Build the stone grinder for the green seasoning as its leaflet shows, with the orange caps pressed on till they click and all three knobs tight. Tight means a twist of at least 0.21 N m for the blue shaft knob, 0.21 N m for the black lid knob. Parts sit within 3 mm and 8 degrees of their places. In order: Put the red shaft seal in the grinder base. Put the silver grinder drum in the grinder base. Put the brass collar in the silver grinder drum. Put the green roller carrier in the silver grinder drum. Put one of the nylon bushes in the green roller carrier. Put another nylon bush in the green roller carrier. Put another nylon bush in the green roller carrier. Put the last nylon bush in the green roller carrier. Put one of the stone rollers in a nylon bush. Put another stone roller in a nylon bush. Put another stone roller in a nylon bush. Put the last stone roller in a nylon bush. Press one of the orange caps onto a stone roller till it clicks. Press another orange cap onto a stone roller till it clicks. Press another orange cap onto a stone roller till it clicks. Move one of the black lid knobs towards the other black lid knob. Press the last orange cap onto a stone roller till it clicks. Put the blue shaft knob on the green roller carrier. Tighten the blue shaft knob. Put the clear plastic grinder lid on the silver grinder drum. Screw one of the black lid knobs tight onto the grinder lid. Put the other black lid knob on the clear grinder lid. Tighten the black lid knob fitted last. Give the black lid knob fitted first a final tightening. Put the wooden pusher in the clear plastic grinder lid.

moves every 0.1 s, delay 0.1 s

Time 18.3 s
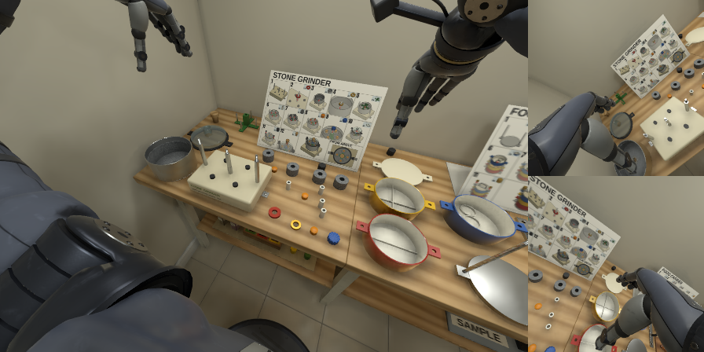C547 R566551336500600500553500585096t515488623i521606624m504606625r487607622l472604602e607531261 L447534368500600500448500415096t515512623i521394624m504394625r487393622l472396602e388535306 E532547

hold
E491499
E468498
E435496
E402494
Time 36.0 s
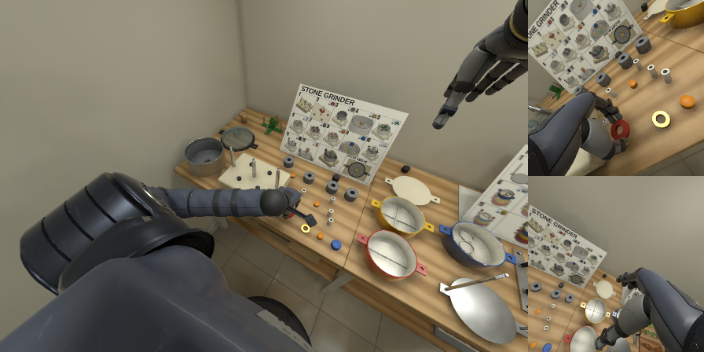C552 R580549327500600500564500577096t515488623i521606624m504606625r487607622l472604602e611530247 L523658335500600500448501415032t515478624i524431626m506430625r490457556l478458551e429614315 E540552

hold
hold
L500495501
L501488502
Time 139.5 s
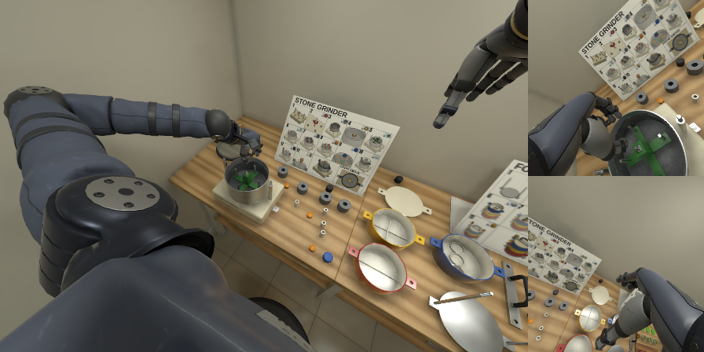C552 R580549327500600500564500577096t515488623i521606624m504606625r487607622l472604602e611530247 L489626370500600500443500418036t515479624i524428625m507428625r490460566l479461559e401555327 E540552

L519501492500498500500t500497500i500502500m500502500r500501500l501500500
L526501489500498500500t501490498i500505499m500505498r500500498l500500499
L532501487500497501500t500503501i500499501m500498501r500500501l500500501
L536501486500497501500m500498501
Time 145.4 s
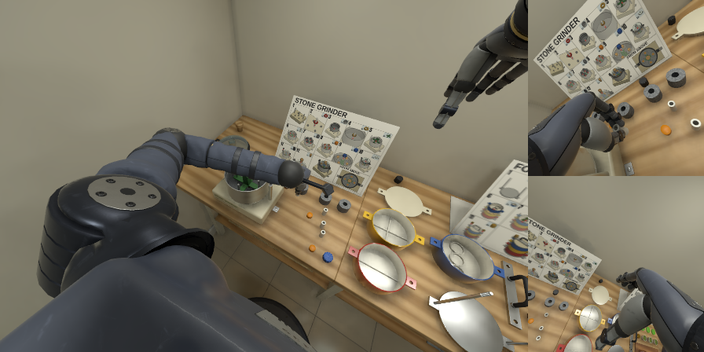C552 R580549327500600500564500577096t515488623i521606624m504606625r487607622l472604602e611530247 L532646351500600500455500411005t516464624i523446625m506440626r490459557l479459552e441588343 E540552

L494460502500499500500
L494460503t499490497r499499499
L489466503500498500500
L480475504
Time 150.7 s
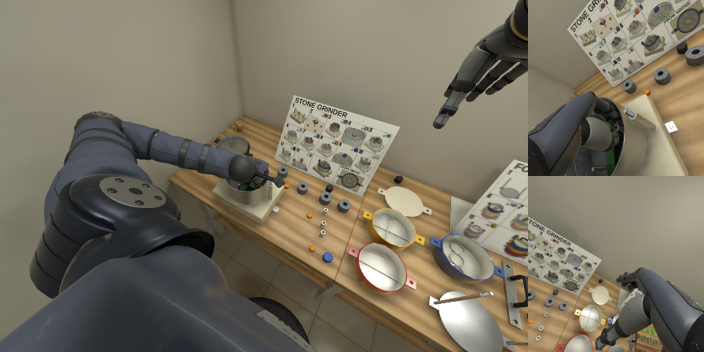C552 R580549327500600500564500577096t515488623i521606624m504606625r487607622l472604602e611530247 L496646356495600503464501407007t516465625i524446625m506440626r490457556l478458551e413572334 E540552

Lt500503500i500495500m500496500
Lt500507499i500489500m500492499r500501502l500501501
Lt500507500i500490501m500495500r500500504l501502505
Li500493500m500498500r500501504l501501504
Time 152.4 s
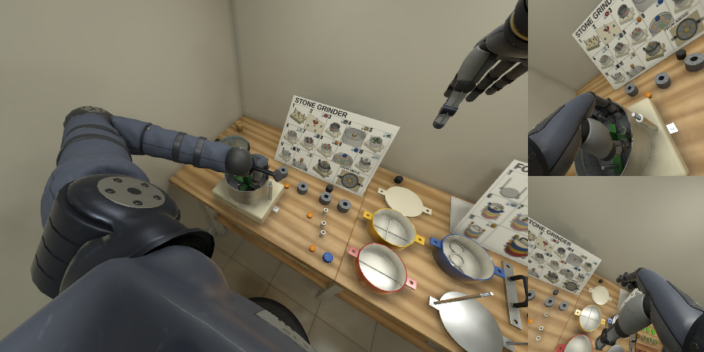C552 R580549327500600500564500577096t515488623i521606624m504606625r487607622l472604602e611530248 L496636356498600501461500408035t516480624i524430625m506430626r490460566l479461560e410567334 E540552

L511473499499504498500
L521484497499507499500t499497500
L530492495499510500500e518510512
L535497494500511500500e524513514
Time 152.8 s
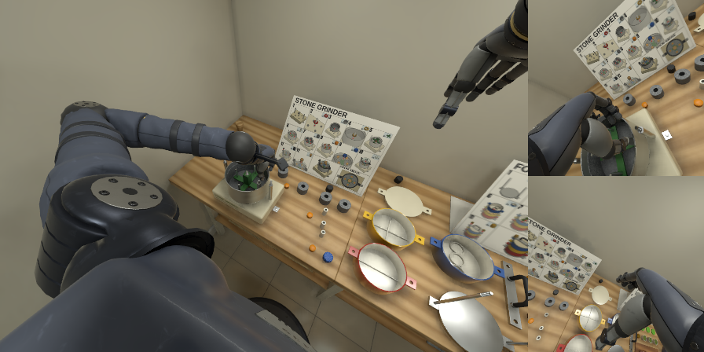C552 R580549327500600500564500577096t515488623i521606624m504606625r487607622l472604602e611530247 L503629355500600500454500411032t515477624i524430625m506430626r490460566l479461560e411566335 E540552

L538499494500511500500e528516514
L538501493500511500500e529517513
L538501493500511500500e530516512
L537500493500511499500e530514511
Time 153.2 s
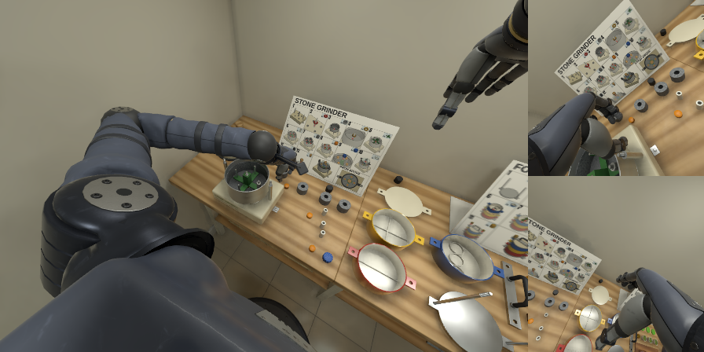C552 R580550327500600500564500577096t515488623i521606624m504606625r487607622l472604602e611530247 L519629352499600500440500420031t515476624i524430625m506430626r490460566l479461560e422573341 E540552

L536503493500511499500e529513509
L534509493500510500500e529514506
L533515492500509500500e528514504
L530521490500508499500
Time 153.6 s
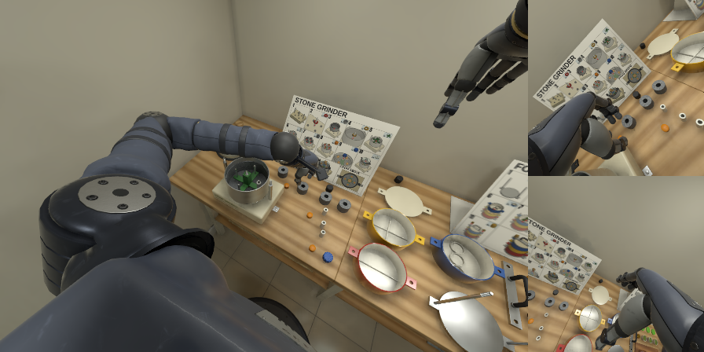C552 R580549327500600500564500577096t515488623i521606624m504606625r487607622l472604602e610530247 L535631349499600500428499431031t515476624i524430625m506430626r490460566l479461560e436579345 E540552

L529523490501508499500
L528524490501508500500
L528524490500508500500
L528523489500507499500
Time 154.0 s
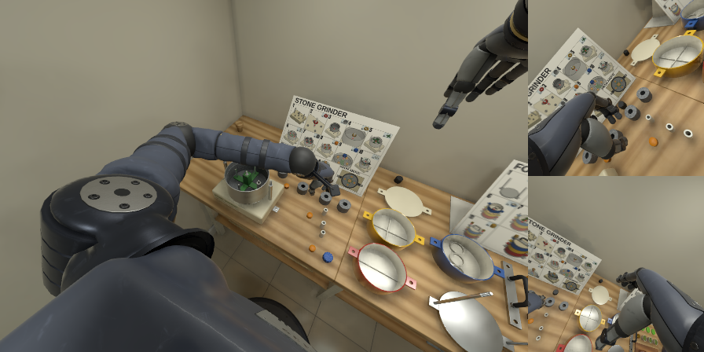C552 R580549327500600500564500577096t515488623i521606624m504606625r487607622l472604602e611530247 L548641345499600500420500440031t515476624i524430625m506430626r490460566l479461560e447586345 E540552

L527524490500507499500
L524526492500507500500
L517528494500505500500e517511495
L508528496e509510495
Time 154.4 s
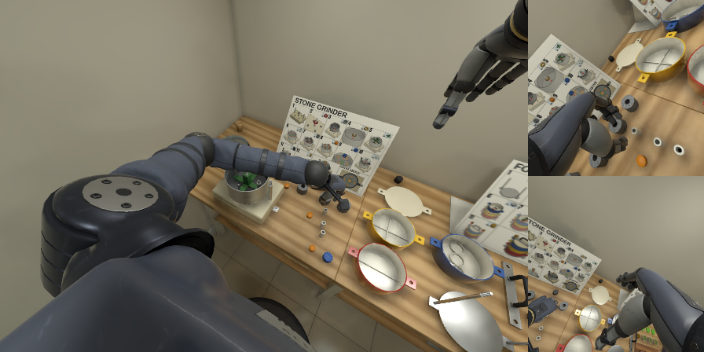C552 R580549327500600500564500577096t515488623i521606624m504606625r487607622l472604602e610530247 L559653341499600500414499449031t515476624i524430625m506430626r490460566l479461560e458592343 E540552

L502524499
L500517500
L500509501
L500503500
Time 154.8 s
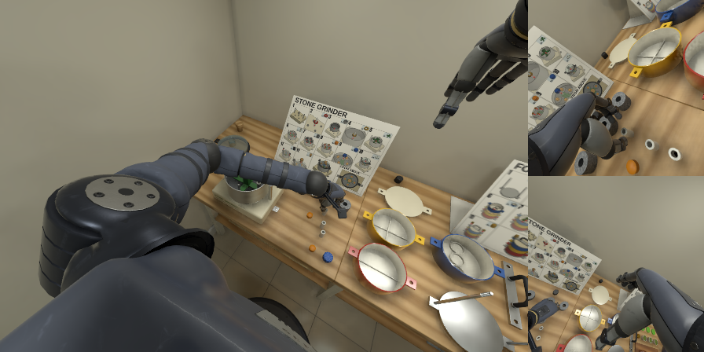C552 R580549327500600500564500577096t515488623i521606624m504606625r487607622l472604602e611530247 L560662341500600500414500450031t515476624i524430625m506430626r490460566l479461560e461596341 E540552

hold
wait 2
L500501500
L500503501
L500505501
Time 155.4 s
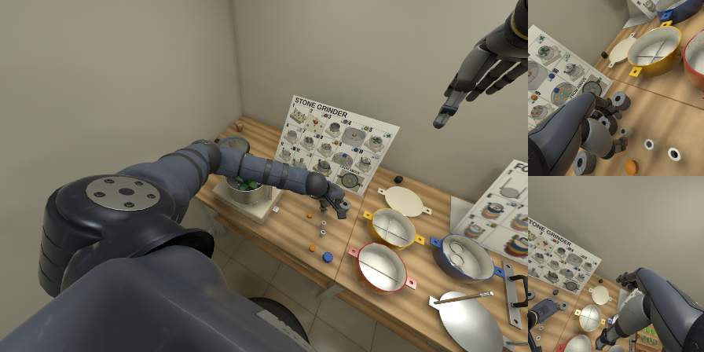C552 R580549327500600500564500577096t515488623i521606624m504606625r487607622l472604602e611530247 L560662341500600500414500449031t515476624i524430625m506430626r490460566l479461560e461596340 E540552

L500507500
L500509500
L500510500
L500509500
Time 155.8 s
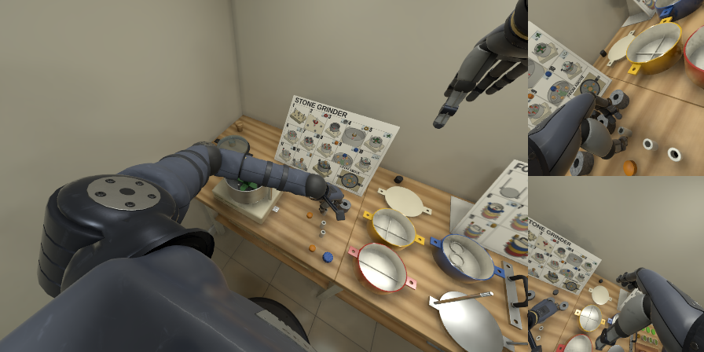C552 R580549327500600500564500577096t515488623i521606624m504606625r487607622l472604602e610530247 L560665341500600500414500449031t515476624i524430625m506430626r490460566l479461560e461598340 E540552

L500508500
L500506500
L499503500
L499501500
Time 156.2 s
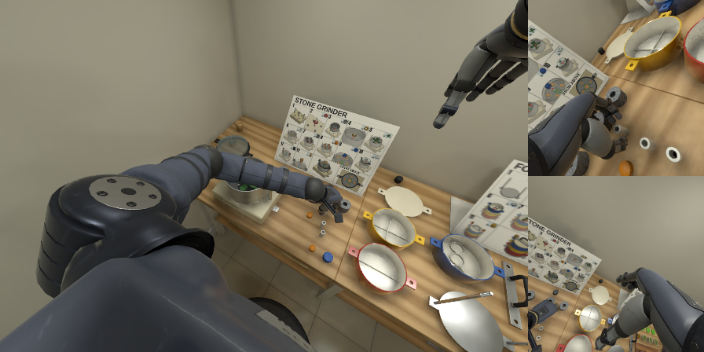C552 R580549327500600500564500577096t515488623i521606624m504606625r487607622l472604602e610530247 L560669341500600500414500450031t515476624i524430625m506430626r490460566l479461560e462599339 E540552

hold
hold
Lt500495500i500505500m500506500
hold
Li500505500m500506500
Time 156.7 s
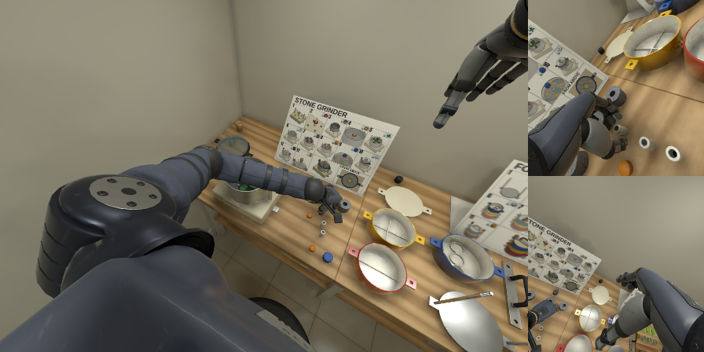C552 R580549327500600500564500577096t515488623i521606624m504606625r487607622l472604602e610530247 L560669341500600500414500449029t515475624i524431625m506432626r490460566l479461560e462599339 E540552

Lt500496500i500505500m500506500
Lt500496500i500505500m500506500
Lt500496500i500505500m500506500
Lt500496500i500505500m500506500
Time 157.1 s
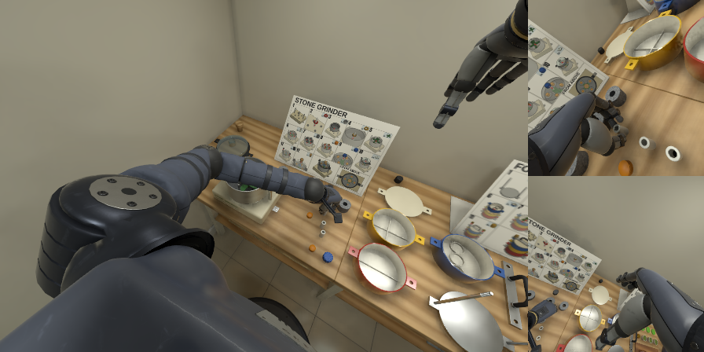C552 R580549327500600500564500577096t515488623i521606624m504606625r487607622l472604602e610530247 L560669341500600500414500449015t515469624i524438625m506440626r490460566l479461560e462599339 E540552

Lt499500500i500505500m500501499
Lt500501500i500505500
Li500506500
Li500506500
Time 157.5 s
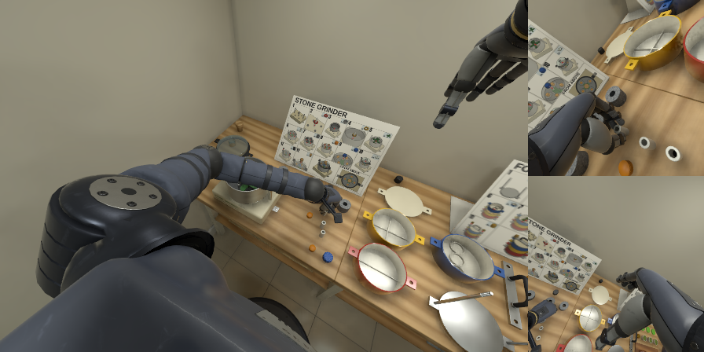C552 R580549327500600500564500577096t515488623i521606624m504606625r487607622l472604602e610530247 L560669341500600500414500449011t515469625i524444626m506442625r490460566l479461560e461599339 E540552

Lt500494499i499501499m500502500
Lt500490498i499501498m500504499r500500497l500500498
L500497500t500493498m500503499l500500497
L500493500m500504498r500500497
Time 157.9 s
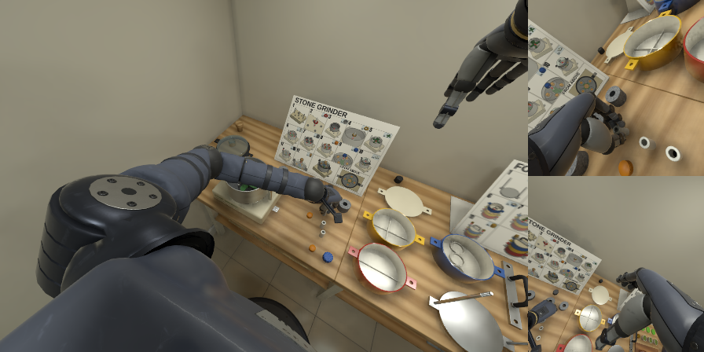C552 R580549327500600500564500577096t515488623i521606624m504606625r487607622l472604602e610530247 L560669341500600500414500449007t515467624i524447625m506442626r490460565l479461559e461599339 E540552

L500485500t500495498i499502499r500500497l501500497
L500476500m500505498r500500497
L498469500t500494499r500500497l500499498e496485509
L495466501500499500500i500501500r500499498l500499498e493483510
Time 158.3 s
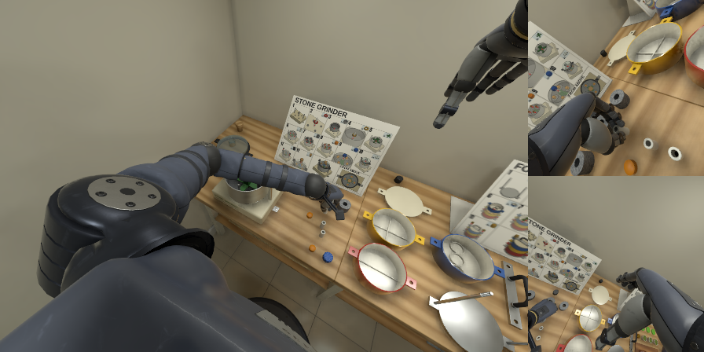C552 R580549327500600500564500577096t515488623i521606624m504606625r487607622l472604602e610530247 L560663342500600500414500449007t515467624i523447624m507442625r490460561l479461555e460597340 E540552

L490466503500498500500e488483509
L483467505500497500500
L479469508500497500500t500493498m499506497r500499498l500499499
L477469509500497500500
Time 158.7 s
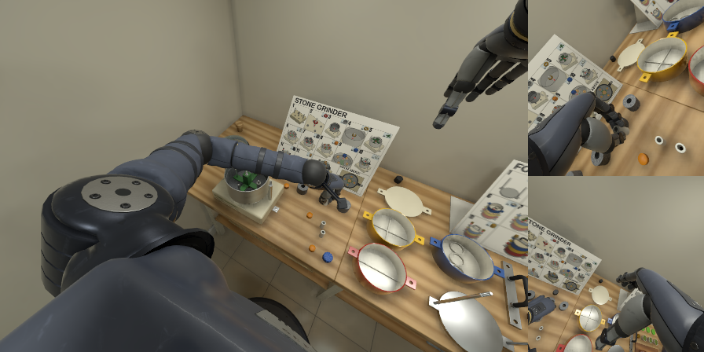C552 R580549327500600500564500577096t515488623i521606624m504606625r487607622l472604602e610530247 L555648343500600500415500447007t515467624i524447625m507442625r490459559l479460553e455590344 E540552

L477469508500496501500t500492498l500499499
L477469508499496501500t500494498r500499499l500499499
L478469508499496500500t500493498
L478469508500496500500t500492497i499502499m500506497r500499499
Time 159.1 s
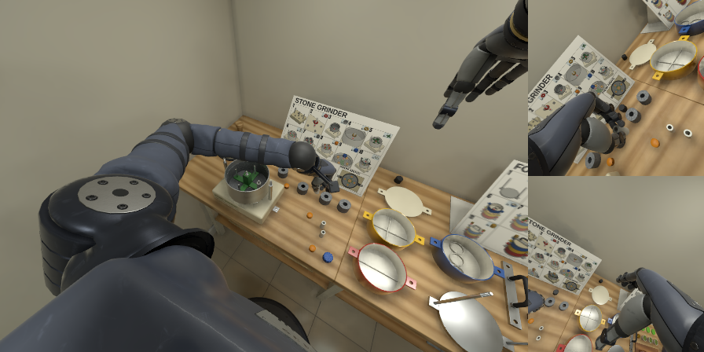C552 R580549327500600500564500577096t515488623i521606624m504606625r487607622l472604602e611530247 L545635346500600500418500442007t515467624i524447625m506443625r490458557l479459552e445583346 E540552

L476473509500496501500t499491497l500500499
L473478510500496501500m500507497
L469487510500496500500t499493498i500501500m500506497r499499499
L466494511500496500500t499494499
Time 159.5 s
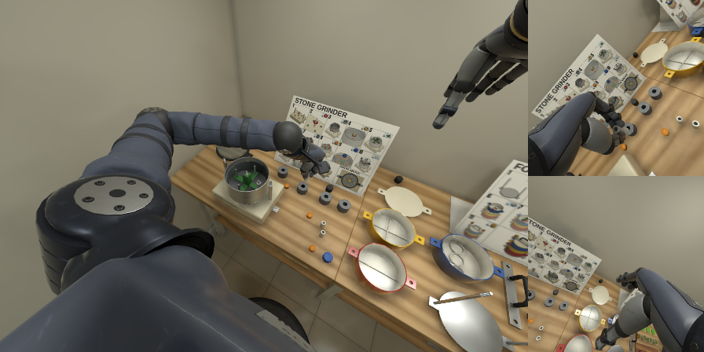C552 R580549327500600500564500577096t515488623i521606624m504606625r487607622l472604602e611530247 L534623350500600500422500437006t515466624i523447624m506443625r490457557l478458551e435575345 E540552

L463499512499496500500m499506498r500500501l500500501
L463500512499495500500
L463501511500495500500
L463500511500496500500
